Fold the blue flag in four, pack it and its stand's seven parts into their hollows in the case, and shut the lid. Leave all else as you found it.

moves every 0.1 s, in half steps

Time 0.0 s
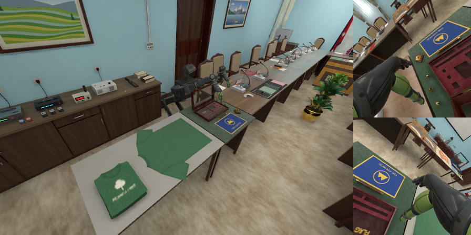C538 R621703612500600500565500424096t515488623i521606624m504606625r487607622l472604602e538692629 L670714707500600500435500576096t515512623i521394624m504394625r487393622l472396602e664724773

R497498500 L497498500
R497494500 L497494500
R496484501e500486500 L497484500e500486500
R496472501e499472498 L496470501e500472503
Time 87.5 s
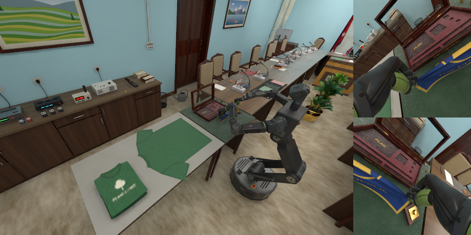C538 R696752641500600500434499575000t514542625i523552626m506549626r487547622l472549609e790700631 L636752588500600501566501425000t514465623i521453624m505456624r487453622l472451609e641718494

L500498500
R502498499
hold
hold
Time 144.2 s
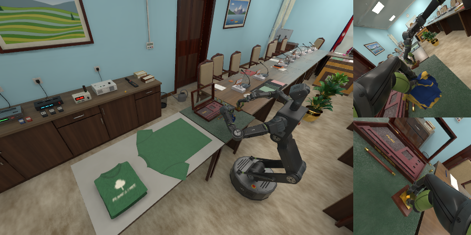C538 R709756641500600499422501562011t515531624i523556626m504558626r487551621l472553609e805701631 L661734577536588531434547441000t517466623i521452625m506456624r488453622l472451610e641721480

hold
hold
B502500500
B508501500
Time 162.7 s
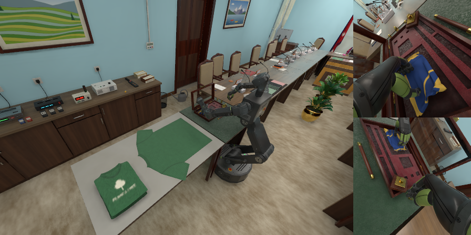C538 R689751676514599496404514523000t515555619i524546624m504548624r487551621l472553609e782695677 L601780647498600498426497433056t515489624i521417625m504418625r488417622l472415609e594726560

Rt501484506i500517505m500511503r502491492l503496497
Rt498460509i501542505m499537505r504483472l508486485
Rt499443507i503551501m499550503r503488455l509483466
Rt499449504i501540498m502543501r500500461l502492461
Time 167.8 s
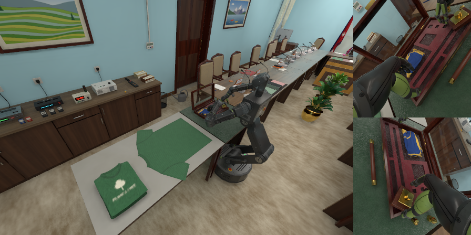C538 R671766671522597500403522499085t515496625i523593628m506598625r490540566l479539560e758701685 L619761615501600500529500404056t515489624i521417625m504418625r488417622l472415609e589724524

R503506500i501505498
R503512498i500505498
R505518496i500504498
R508522497i500504498
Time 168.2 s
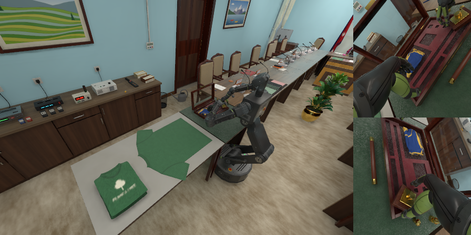C538 R672769671522597500403522498085t515496625i523594628m506598625r490540566l479539560e758703684 L619761615501600500529500404056t515489624i521417625m504418625r488417622l472415609e589724524

R509524498i500504498
R507524500i500504498
R506520501i501504498
R504512499502500499500i501504498
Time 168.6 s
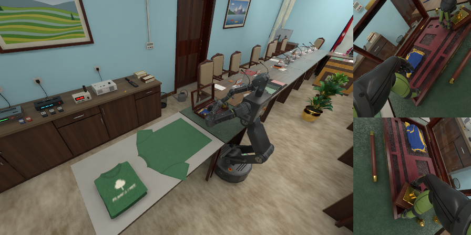C538 R673774671523597500403523499085t515496625i523594628m506598625r490540566l479539560e759705684 L619761615501600500529500404056t515489624i521417625m504418625r488417622l472415609e589724524

R502506499i501504498
Ri500505497
Ri500507496
Ri500503498
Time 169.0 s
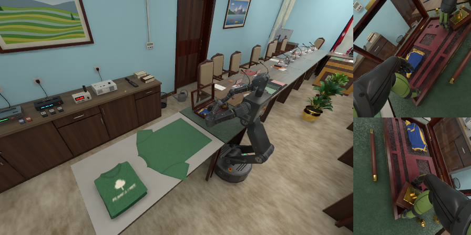C538 R673775671523597501403523499088t515496625i524599625m506598625r490540566l479539560e759705684 L619761615501600500529500404056t515489624i521417625m504418625r488417622l472415609e589724524

hold
Rt500504500i500492501m500495500
Ri500494500
Rt500504500i500495500m500495500
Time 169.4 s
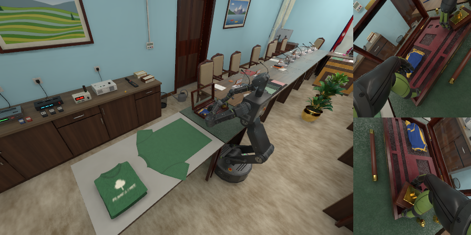C538 R673775671523597501403523499079t515499625i524593625m506594625r490540566l479539560e759705684 L619761615501600500529500404056t515489624i521417625m504418625r488417622l472415609e589724524

Rt500504500i500495500m500495500
Rt500504500i500495500m500495500
Rt500504500i500495500m500495500
Rt500501500i500499500m500499500
Rt500514500i500493500m500494499r500500498l500500498
Rt501527499i499487500m500488498r500500497
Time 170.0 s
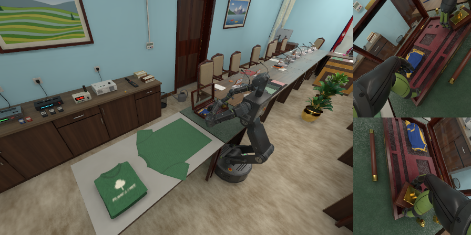C538 R673775671523597501403523499071t515503625i524589625m506589625r490540565l479539559e759705684 L619761615501600500529500404056t515489624i521417625m504418625r488417622l472415609e589724524

Rt502533497i499483500m500484498r500500497l501500497
Rr500500497
Rt502533496i499482499m499483497r500500497l501501498
Rr500500497l501500498
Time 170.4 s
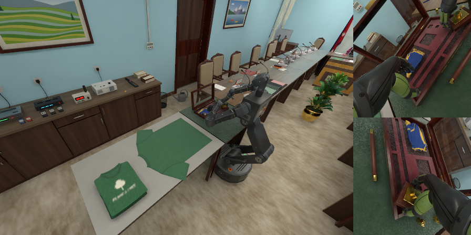C538 R673775671523597501403523499069t515504625i524588625m506589625r490540561l479540556e759705684 L619761615501600500529500404056t515489624i521417625m504418625r488417622l472415609e589724524

Rr500500497l500500498
hold
Rr500501497l500500498
hold
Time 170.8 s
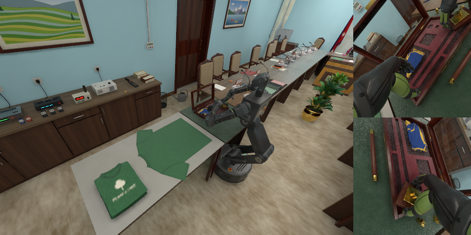C538 R673775671523597501403523499069t515504625i524588625m506588625r491540558l479540553e759705684 L619761615501600500529500404056t515489624i521417625m504418625r488417622l472415609e589724524

hold
R502492499r499501499l500501499
R497486500
R484482499501504504500
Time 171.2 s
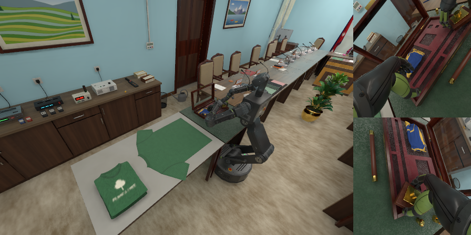C538 R673774671523597501403523499069t515504625i524588625m506588625r490541557l478541552e759705684 L619761615501600500529500404056t515489624i521417625m504418625r488417622l472415609e589724524

R472484499500510507500r500502499l500501499 L502498499
R467486500499518508500
R467492500499524511500
R469496499500526513500
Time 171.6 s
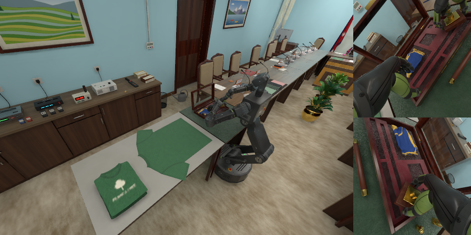C538 R665772671516599497402516513069t515504625i524588625m506588625r490543556l478542551e756706684 L619761615501600500529500404056t515489624i521417625m504418625r488417622l472415609e589724525

R469496499500524513500
R469494499500526513500
R469496499501528512500
R464498500503526510500
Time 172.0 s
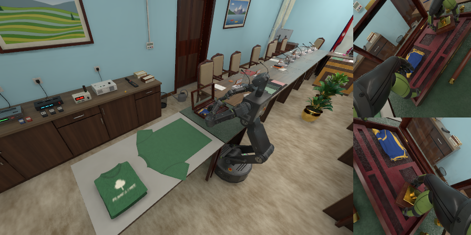C538 R658772671506600495406507533069t515504625i524588625m506588625r490543556l478542551e752709684 L619761615501600500529500404056t515489624i521417625m504418625r488417622l472415609e589724525

R460498500503526508500
R460498503505528506500
R458500502505528506500
R459502499505526506500
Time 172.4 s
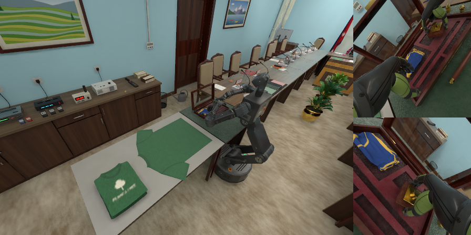C538 R648773672500600497414502552069t515504625i524588625m506588625r490543556l478542551e744714684 L619761615501600500529500404056t515489624i521417625m504418625r488417622l472415609e589724525

R459504499505526506500
R460506500504528505500
R460508500504528505500
R463506501504524505500
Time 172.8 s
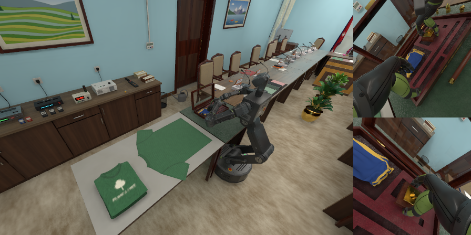C538 R638775672496600500427497568069t515504625i524588625m506588625r490543556l478542551e733719681 L619761615501600500529500404056t515489624i521417625m504418625r488417622l472415609e589724525

R468506502504520505500
R480502503502516503500
R490500500501510502500
R497496500
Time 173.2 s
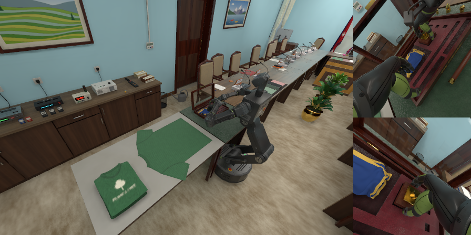C538 R634776673495600502434495575069t515504625i524588625m506588625r490543556l478542551e726721679 L618761615501600500529500404056t515489624i521417625m504418625r488417622l472415609e589724525

hold
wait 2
R500498500
hold
R503502500
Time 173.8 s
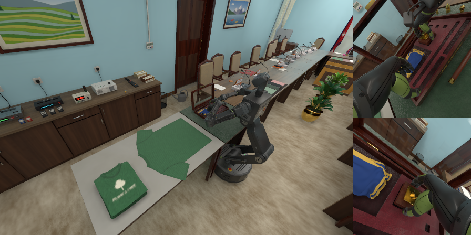C538 R634777673495600502434495575069t515504625i524588625m506588625r490543556l478542551e726721679 L618761615501600500529500404056t515489624i521417625m504418625r488417622l472415609e589724524

R504504502
hold
R503498500t501533496m501484498
R502498499
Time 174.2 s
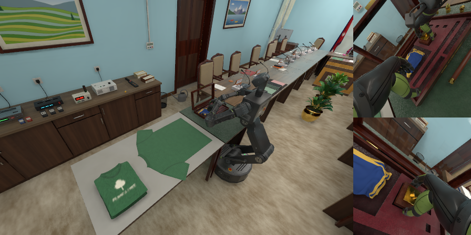C538 R634778674495600502434495575069t515504625i524588625m507588625r490543556l478542551e726722679 L619761615501600500529500404056t515489624i521417625m504418625r488417622l472415609e589724524

hold
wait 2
R502498499t501517499i499491500m500492499
Rt501500500i499500500m500499500
R502498499t500498500i500502500m500502500
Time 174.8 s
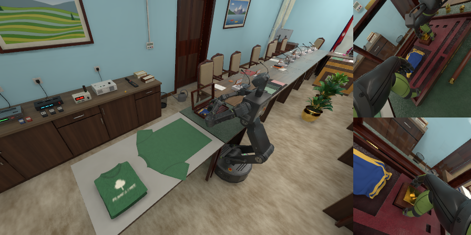C538 R634778674495600502434495575071t515503624i524588625m507589625r490543556l478542551e726722679 L618761615501600500529500404056t515489624i521417625m504418625r488417622l472415609e589724525

Rt500497500i500504500m500504500
Rt500494500i500508500m500508500r500499502l500499501
Rr500497503l500499504
Rt500498500m499504500r500498506l500499503
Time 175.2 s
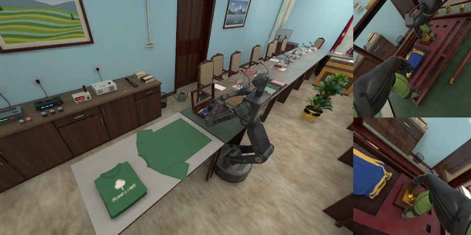C538 R634778673495600502434495575085t515496624i524596626m507596625r490541558l478541553e726722679 L619761615501600500529500404056t515489624i521417625m504418625r488417622l472415609e589724525

Rr500499504l501499505
Rl501499504
Rr500500502l501499504
Rr500500502l500500502
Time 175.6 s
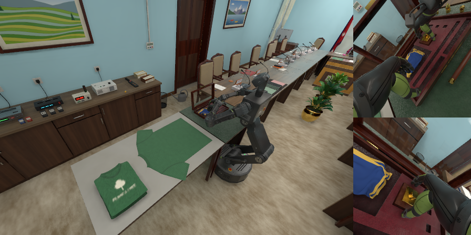C538 R634778673495600502434495575086t515497625i524597625m506597625r490540563l479539559e726722679 L619761615501600500529500404056t515489624i521417625m504418625r488417622l472415609e589724525

Rr500500502
Rr500500502
Rr500500502
hold
R503492500r500500501
R503484500
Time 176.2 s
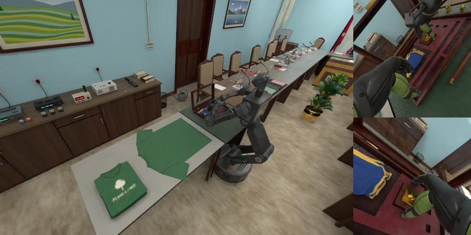C538 R634777673495600502434495575086t515497625i524597625m506597625r490540566l478539559e726722679 L619761615501600500529500404056t515489624i521417625m504418625r488417622l472415609e589724525

R503468500
R504448499
R518444504499506498500
R541456517498516497500
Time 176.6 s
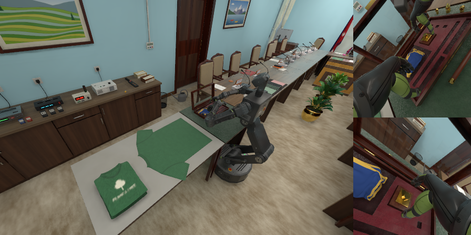C538 R637767674495600502437496577086t515497625i524597625m506597625r490540566l478539559e727717681 L618761615501600500529500404056t515489624i521417625m504418625r488417622l472415609e589724525

R561474526498524497500
R572486531499528496500
R577492534499528496500
R575492535498528497500
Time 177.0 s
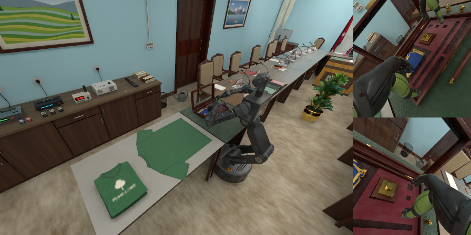C538 R652764681498600501454498589086t515497625i524597625m506597625r490540566l478539559e737715683 L619761615501600500529500404056t515489624i521417625m504418625r488417622l472415609e589724524

R580492535498524497500
R580496532498514497500
R584504531499508498500
R585510525
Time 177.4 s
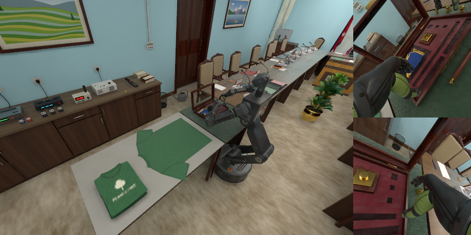C538 R670765689499600500463500593086t515497625i524597625m506597625r490540566l478539559e753712683 L619761615501600500529500404056t515489624i521417625m504418625r488417622l472415609e589724524

R581516523
R570520522
R553518517
R536512510
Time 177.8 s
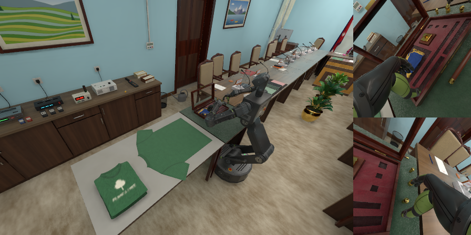C538 R684769693499600500463500593086t515497625i524597625m506597625r490540566l478539559e769710680 L619761615501600500529500404056t515489624i521417625m504418625r488417622l472415609e589724525

R521506504
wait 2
R500498497
hold
Rt500511500i500488500m500488500
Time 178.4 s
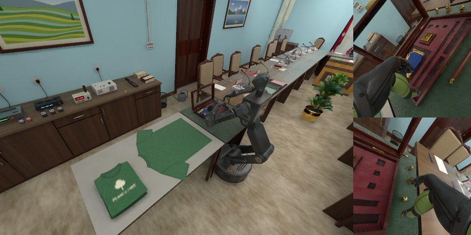C538 R686770693499600500463500593086t515497625i524597625m506597625r490540566l478539559e771709680 L619761615501600500529500404056t515489624i521417625m504418625r488417622l472415609e589724525

R502502499
R499506498t500510500i500489500m500489500
R500512497t500510500i500490500m500490500
R500518497t500509500i500495500m500495500
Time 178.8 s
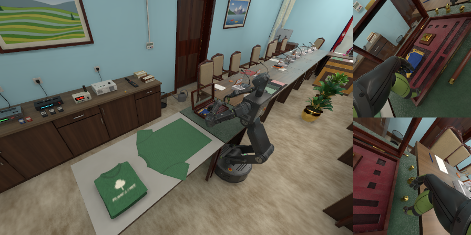C538 R686771693499600500463500593057t515510625i524582626m506582626r490540566l478539559e771710680 L619761615501600500529500404056t515489624i521417625m504418625r488417622l472415609e589724525

R503522498499500498500t500503500i500495500m500495500
R503522498t500502500
R502522499t500502499m500497499
R500520497t501512498i499494499m500494498r500500498l501500498
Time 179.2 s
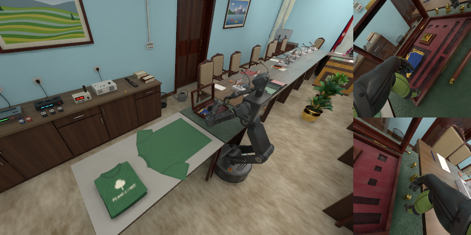C538 R686777693500600499463501593047t515515625i524577626m506577625r490540566l478539559e770712679 L619761615501600500529500404056t515489624i521417625m504418625r488417622l472415609e589724525

R500518497t500501500i500500499m501500500r500500501l501500500
R500514500i500502500m500502501r500500501
R502508499
R500502497l500500501
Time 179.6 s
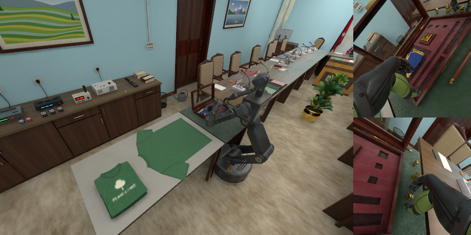C538 R686780693500600499463501593045t515517624i524577625m506577625r490540566l479539559e770714679 L619761615501600500529500404056t515489624i521417625m504418625r488417622l472415609e589724525

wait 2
R502498499
hold
Rt500505500i500495500m500495500
hold
R500498500t500505500i500495500m500495500
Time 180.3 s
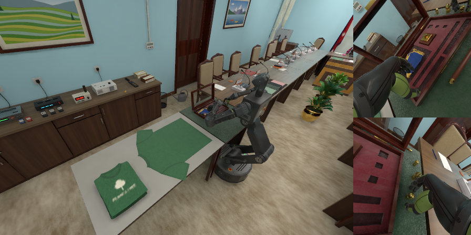C538 R686780693500600499463501593039t515520625i524574625m506573625r490540566l479539560e770714679 L619761615501600500529500404056t515489624i521417625m504418625r488417622l472415609e589724525

Rt500505500i500495500m500495500
Rt500504500i500495500m500495500
Rt500504500i500495500m500495500
Rt500505500i500495500m500495500
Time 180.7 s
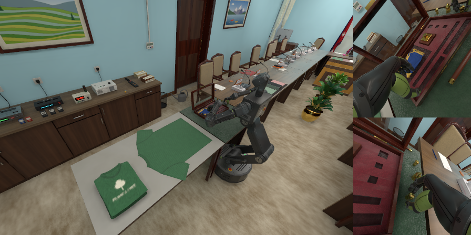C538 R686780693500600499463501593028t515525625i524568625m506567626r490540566l479539560e770714679 L619761615501600500529500404056t515489624i521417625m504418625r488417622l472415609e589724525

Rt500505500i500495500m500495500
Rt500505500i500495500m500494500
Rt500505500i500495500m500494500
Rt500505500i500495500m500494500
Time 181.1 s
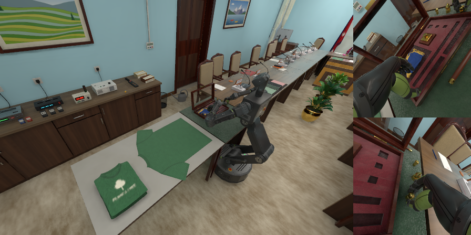C538 R686780693500600499463501593015t515531625i524561626m506560626r490540566l479539560e770714679 L619761615501600500529500404056t515489624i521417625m504418625r488417622l472415609e589724525

Rt500501500i500494500m500494500
Rt500504499i500498499m500498499
Rt500510497i499497499m500497498r500500498l500500498
Rt501517495i499496498m500496497r500500497
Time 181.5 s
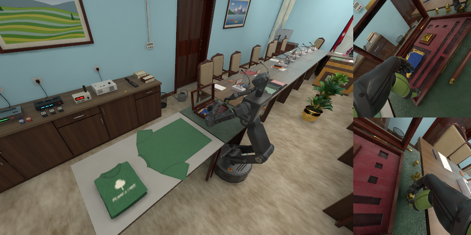C538 R686780693500600499463501593012t515532625i524559626m506558626r490540566l479539559e770714679 L619761615501600500529500404056t515489624i521417625m504418625r488417622l472415609e589724525

R500498497i499494498m500494497r500500497l501500497
Rt502514496i499492497m500492497r500500497
R499500498t501511496i498492497r500500497l501501498
Rm499493497r500500497l500500498
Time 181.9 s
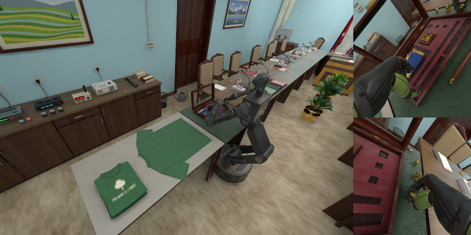C538 R686781693500600499463501593007t516536624i524558625m507557625r490540562l479540556e770714679 L619761615501600500529500404056t515489624i521417625m504418625r488417622l472415609e589724525

Rt501512496r500500497l500500498
hold
Rr500501497l500501498
hold
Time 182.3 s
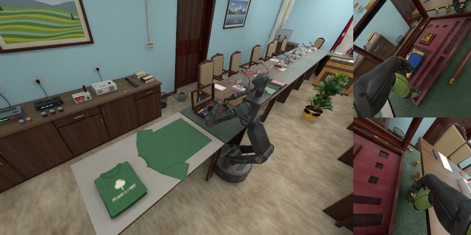C538 R686781693500600499463501593007t516536624i523558625m506556625r491540559l479540554e770714679 L619761615501600500529500404056t515489624i521417625m504418625r488417622l472415609e589724525

R502494499
R502488499r499501499l500501498
R502480499
R500468497
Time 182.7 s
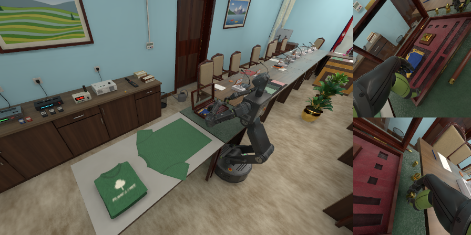C538 R686779693500600500463500593007t516536624i523558625m506556625r490541557l478541551e770713679 L619761615501600500529500404056t515489624i521417625m504418625r488417622l472415609e589724525

R496460495r500501499
R487458493
R476462485
R463472478
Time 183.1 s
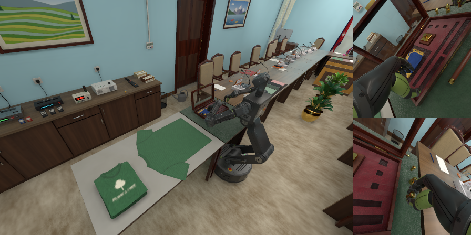C538 R683771692500600500463500593007t516536624i523558625m506556625r490542556l478542551e768711680 L619761615500600500529500404056t515489624i521417625m504418625r488417622l472415609e589724525

R456484476e449504512
R455490474
R456496473
R455502471
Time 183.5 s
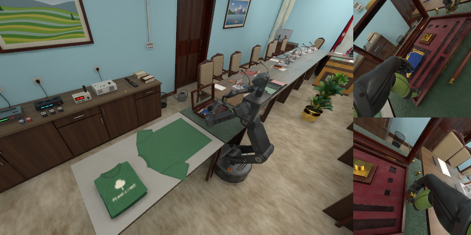C538 R673769686500600499463501593007t516536624i523558625m506556625r490542556l478542551e757713683 L619761615501600500529500404056t515489624i521417625m504418625r488417622l472415609e589724525

R455506471
R455506471
R462512474
R473520481
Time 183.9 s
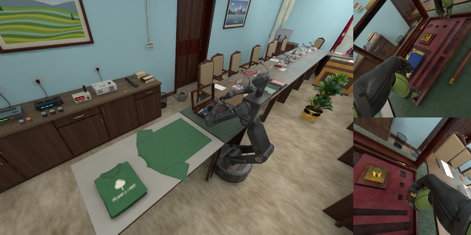C538 R663771681500600500463501593007t516536624i523558625m506556625r490542556l478542551e745717683 L619761615501600500529500404056t515489624i521417625m504418625r488417622l472415609e589724525

R486522488
R495518494
R502510499
R502502499
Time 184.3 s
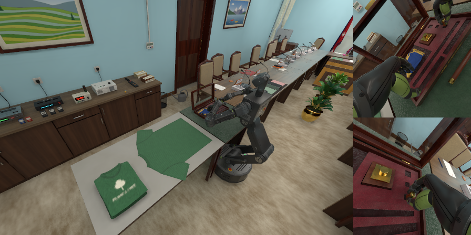C538 R661775679500600499463501593007t516536624i523558625m506556625r490542556l478542551e743719682 L619761615501600500529500404056t515489624i521417625m504418625r488417622l472415609e589724524

hold
hold
R500498500t500512496r500501499
R500500500
R502504499
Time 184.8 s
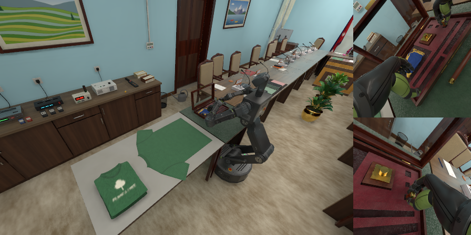C538 R661775679500600499463501593007t515536624i523558625m506556625r490543556l478542551e743719682 L619761615501600500529500404056t515489624i521417625m504418625r488417622l472415609e589724524

R502506499
R502504499
R502502499
hold
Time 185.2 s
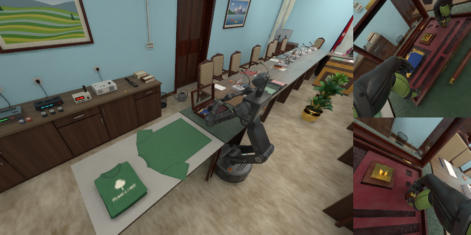C538 R661777679500600500463501593007t515536624i523558625m506556625r490543556l478542551e743720681 L619761615501600500529500404056t515489624i521417625m504418625r488417622l472415609e589724524

hold
hold
R502500499
R502502499
R502504499
